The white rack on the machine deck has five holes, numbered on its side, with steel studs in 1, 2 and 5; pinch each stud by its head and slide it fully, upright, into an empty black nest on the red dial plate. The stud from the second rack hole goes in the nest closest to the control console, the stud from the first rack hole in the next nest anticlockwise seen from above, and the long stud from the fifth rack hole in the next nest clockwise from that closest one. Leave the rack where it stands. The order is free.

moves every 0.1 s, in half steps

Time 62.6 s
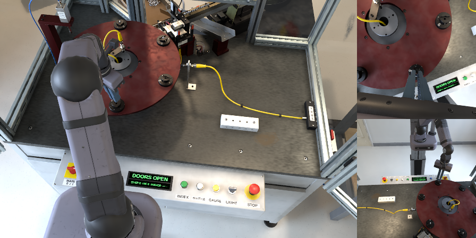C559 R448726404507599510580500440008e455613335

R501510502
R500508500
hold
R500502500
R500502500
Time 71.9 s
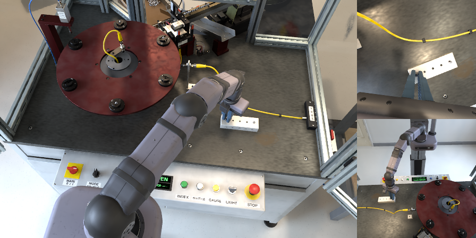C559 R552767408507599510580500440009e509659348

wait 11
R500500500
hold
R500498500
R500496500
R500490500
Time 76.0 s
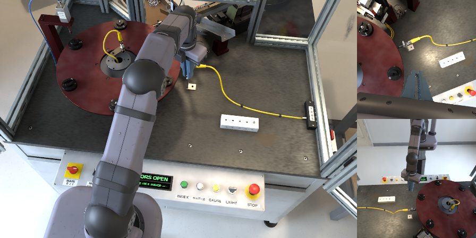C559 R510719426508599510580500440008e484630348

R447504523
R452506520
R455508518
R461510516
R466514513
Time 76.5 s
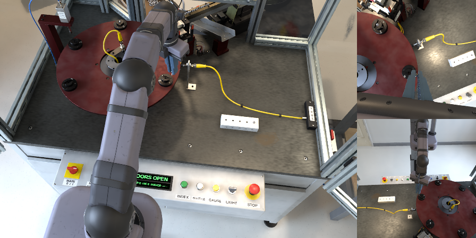C559 R497720431508599510580500440008e478633351

R472514512
R479514511
R485516506
R490514503
R496512502
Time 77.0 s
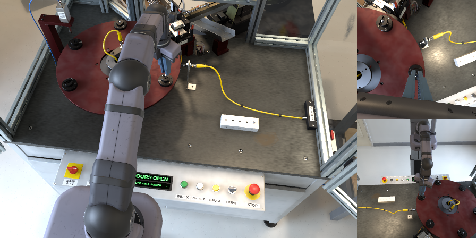C559 R492724433507599510580500440008e475635353

R499508503
R500506500
hold
hold
hold
R502502499
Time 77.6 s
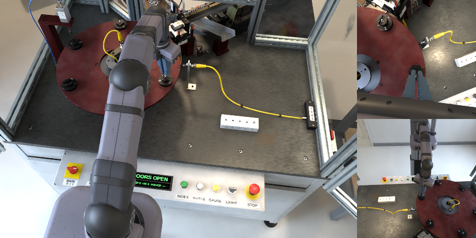C559 R492726433507599510580500440008e475636353

R501504497
R499506498
R500506500
R500506500
R500506500
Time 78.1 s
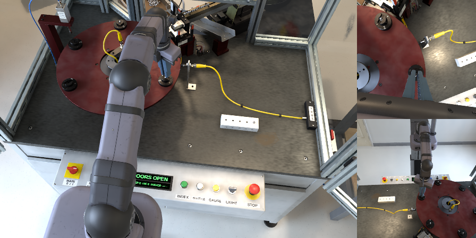C559 R492727433507599510580500440008e475636353

hold
R500504500
R500504500
R500504500
R500504500
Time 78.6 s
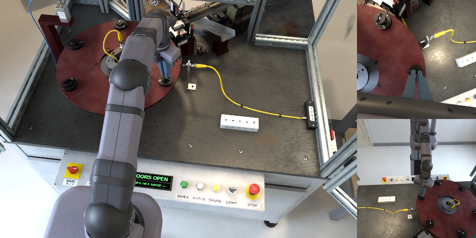C559 R492728433507599510580500440008e476637354

R500504500
R500504500
R500504500
R500504500
R500504500
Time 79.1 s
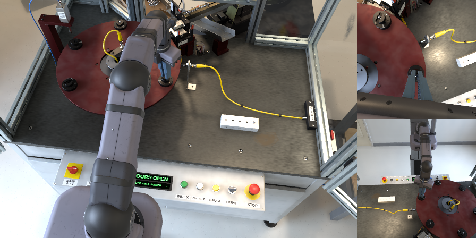C559 R492730433507599510580500440008e476637354

R500504500
R500504500
hold
R500502500
hold
hold
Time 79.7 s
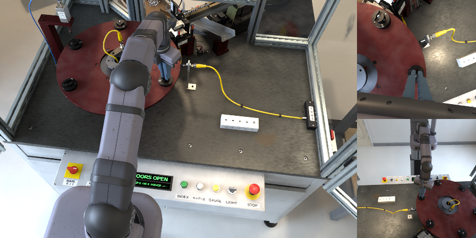C559 R492731433507599510580500440008e476637354

hold
R498500501500500500503
hold
R500500500500500500507
hold
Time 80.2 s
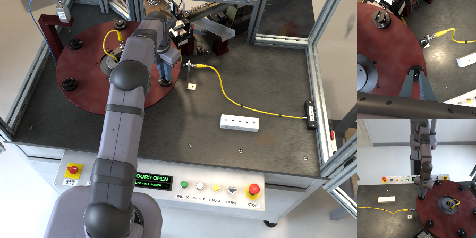C559 R492731433507599510580500440018e475637354

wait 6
R500498500
R500494500
R500490500
R500486500
R505482497
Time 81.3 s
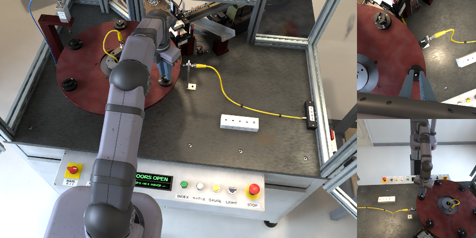C559 R492729433507599510580500440018e475637354

R513480495
R523480493
R531480491502502499500
R540484486
R547486482501502497500
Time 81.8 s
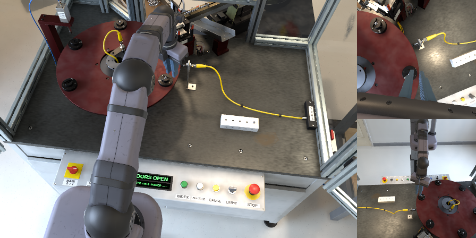C559 R499723431508599511579500439018e479633351

R554488483503502496500
R561492482503502496500
R566494480504504498500
R571498477504504498500
R578500476503504496500
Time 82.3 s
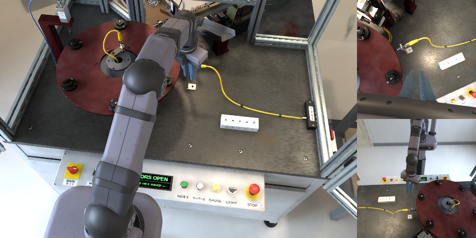C559 R514721426510599513578500437018e485629347

R581502474503504496500
R583506473504504495500
R585510472504504495500
R586514474503504496500
R586520474503504496500
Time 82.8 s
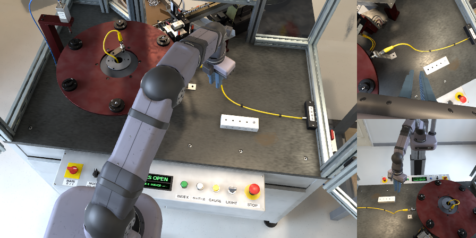C559 R539723418514598516575500434018e495629343

R586524474504504495500
R585528472504504495500
R583532473
R579540475503502496500
R572544479503504496500
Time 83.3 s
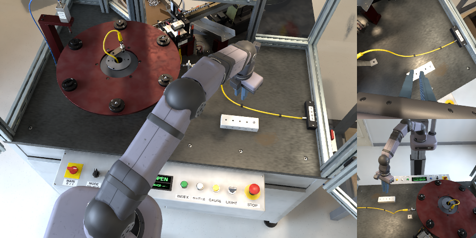C559 R562732411517597519573500432018e506637341

R564548481
R556552482502502499500
R551558485
R539558489501500497500
R528556493
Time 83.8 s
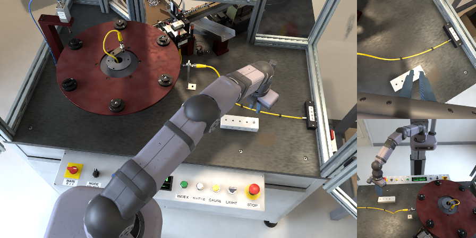C559 R577747406518596519572500431018e515652340

R520554494
R513552495
R508546498
R504542498
R502536499
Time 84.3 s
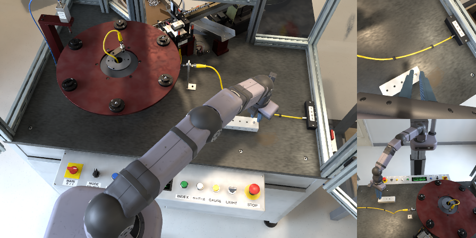C559 R580760405519596519572500431018e518664341

R500528500
R501520502
R501516502
R500510500
R500506500
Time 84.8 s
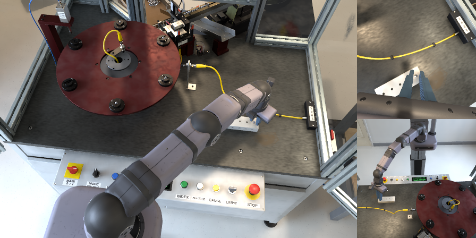C559 R580766405519596519572500431018e518669341

R500504500
hold
hold
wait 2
R501502502502500499495
hold
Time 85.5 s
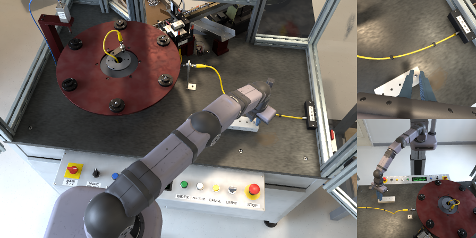C559 R581767405519596520572500431012e518669341

R500500500500500500497
hold
R500500500500500500497
hold
hold
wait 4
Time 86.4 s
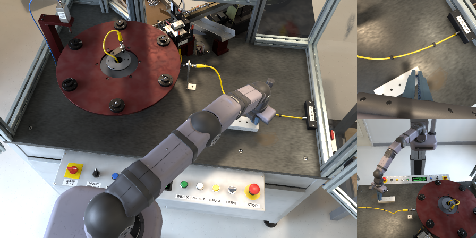C559 R581767405519596520572500431008e518669341

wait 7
R498498501
R498494501
R500490500
R500488500
R500486500
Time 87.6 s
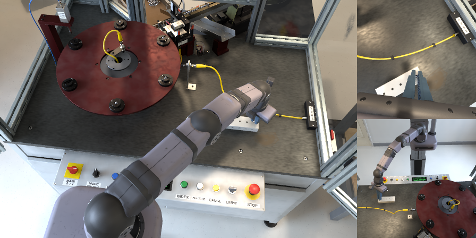C559 R580765406519596520572500431008e518667341

R500480500
R500474500
R500470500
R498464501
R496458500
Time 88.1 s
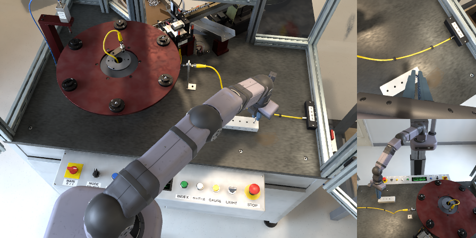C559 R580757406519596520572500431008e517660341

R491450500
R487442502
R477436503
R466436504
R454436506498498501500
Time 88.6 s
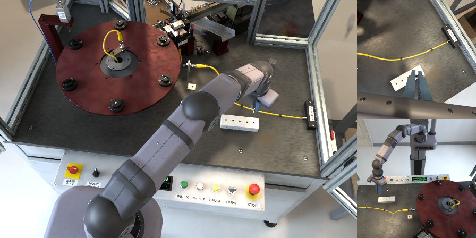C559 R575741406520596520572500431008e513645339

R443440507
R432442508498496501500
R423448508500494500500
R417454509501492502500
R415462510499492503500
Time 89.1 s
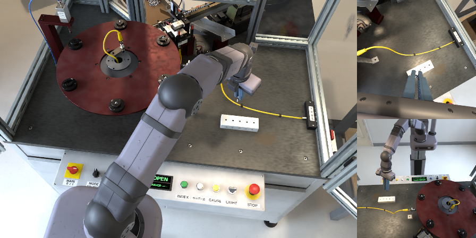C559 R556726408519596521576500434008e502627337

R413468511498490501500
R409472511498488501500
R408474509498488501500
R406474510501488502500
R407478512501488502500
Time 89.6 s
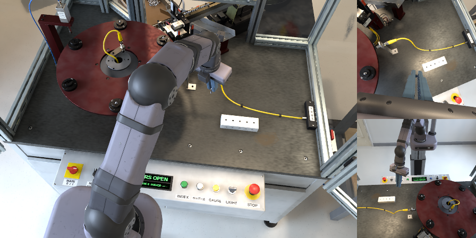C559 R531718411516596523582500443008e489616334

R407482512498488501500
R404484511498486501500
R406488510498484501500
R406490510501486502500
R405490513501486502500
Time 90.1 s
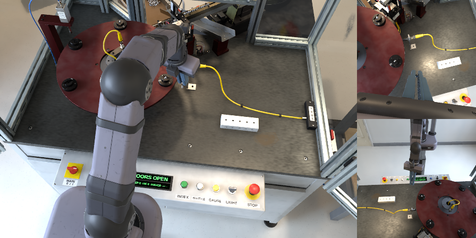C559 R505714414513596525589500454008e478610331

R403492512498484501500
R403494512498484501500
R404496511501486502500
R406498510501486502500
R404500511500486500500
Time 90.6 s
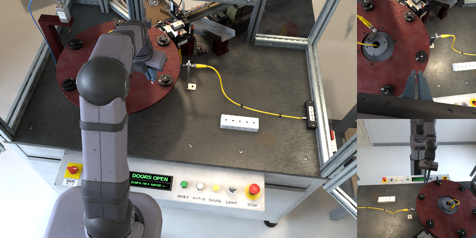C559 R478712417509596526594500467008e468609331

R405500513500486500500
R405502513499486503500
R405502513499488503500
R405502513501488502500
R405506513500488500500
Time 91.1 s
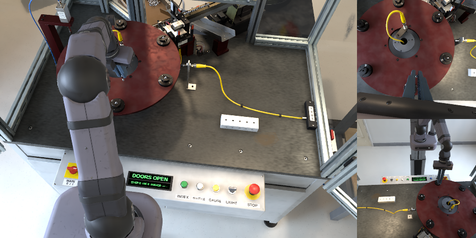C559 R454712420506596526597500477008e458611333

R404508514500490500500
R404508515501492502500
R408510514501494502500
R413510511500494500500
R418512511500494500500
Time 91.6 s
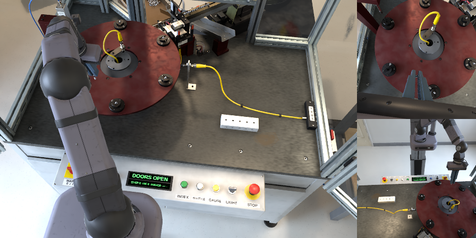C559 R428715424504596527599500485008e447618338

R424512510501496502500
R434512511
R442512510
R449514510
R457512509
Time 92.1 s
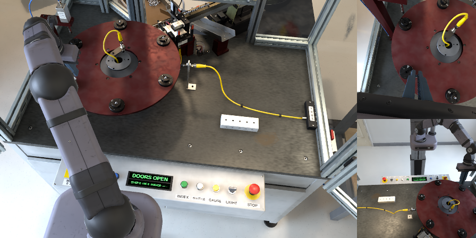C559 R408719427504596527599500488008e438627342

R465510507
R471510506
R478508505
R486508503
R492508502
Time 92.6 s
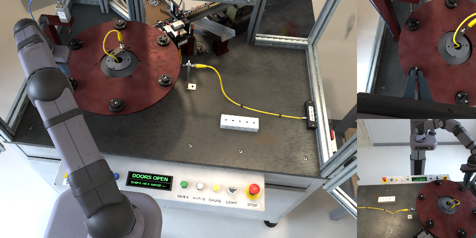C559 R401721428503596527599500488008e434633344

R498506501
hold
R500502500
hold
hold
hold
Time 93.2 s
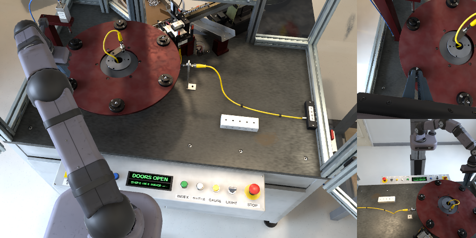C559 R400722428503596527599500488008e434634345

hold
R500502500
R500506500
R500508500498500501500
R500506500
R498506501499500503500
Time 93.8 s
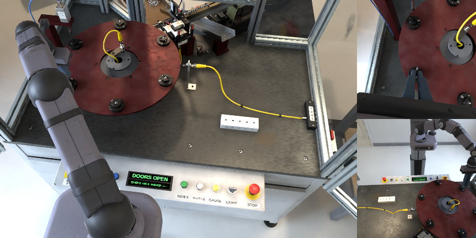C559 R400724428503596527599500488008e434634345

R498506501
R500506500
R500504500
R500504500
hold
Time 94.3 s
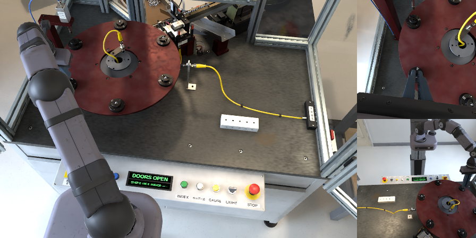C559 R400725428502596526599501488008e434635345

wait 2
R500502500
hold
R501504497
R501504497
R500504500
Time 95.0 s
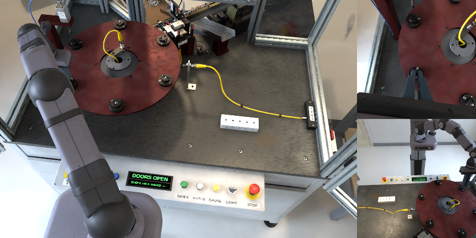C559 R400726428502596526599501488008e434635345

hold
R500506500
R500506500
R500504500
R498504501
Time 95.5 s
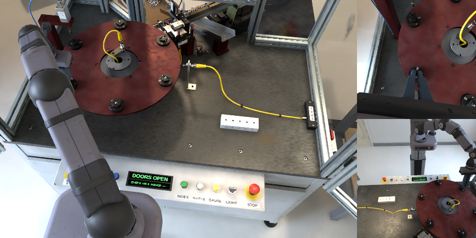C559 R400727428502596526599501488008e434635346

R498506501
R500506500
R500506500
R500504500
R500504500
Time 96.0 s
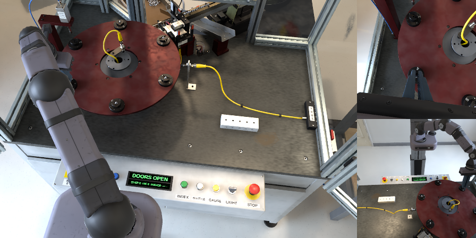C559 R400729428502596527599502488008e434636346

R500506500
R500506500
R500504500
hold
R500504500
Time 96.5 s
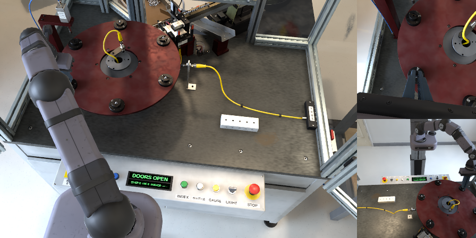C559 R400730428502596527599502488008e433636346

R500504500
R500504500
hold
hold
R500502500500500500503
hold
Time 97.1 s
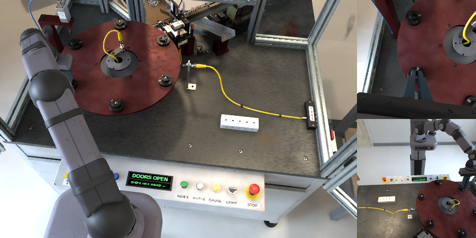C559 R400730428502596527599502488011e433637346

R500502500500500500507
hold
R502502499
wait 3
R500500500
hold
R500494500
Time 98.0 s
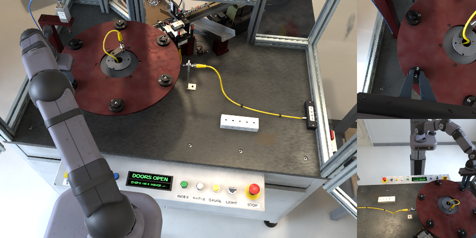C559 R400730428502596527599501488018e433636346

R500488500
R501480502
R500474500
R499466498
R498458496500500500504
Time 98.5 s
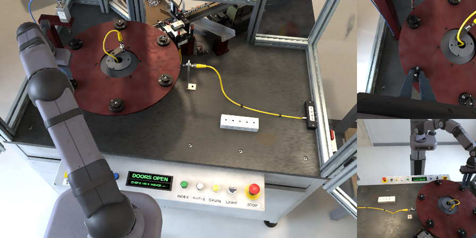C559 R400723428502596527599502488018e434634345

R499452489
R501448484500500500521
R502450474
R503450467500500500518
R504454460
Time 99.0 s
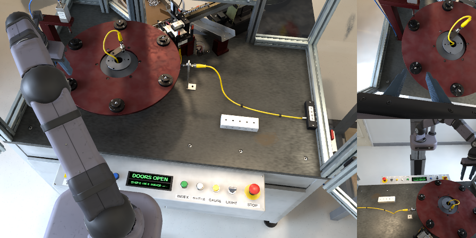C559 R401709421501596527599502488058e436624339

R504458455499500498519
R503464453
R503470453498500501518
R504476455
R504480460499500498518
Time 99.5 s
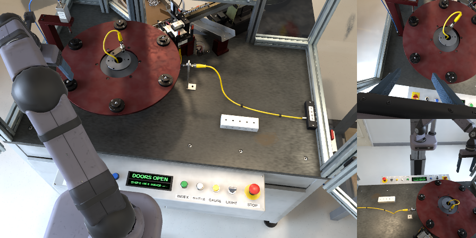C559 R402701409501596527599502488110e440613328

R503484467499500498500
R501490472498500501515
R502494481
R501496488
R501496493
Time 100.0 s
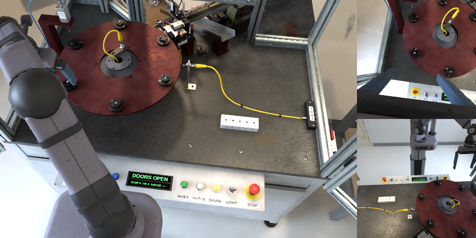C559 R402698403501596527599502488128e442609323

R500498496
hold
hold
hold
hold
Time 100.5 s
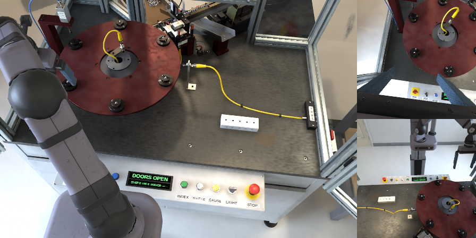C559 R402698403501596526599502488128e442608323

hold
hold
hold
hold
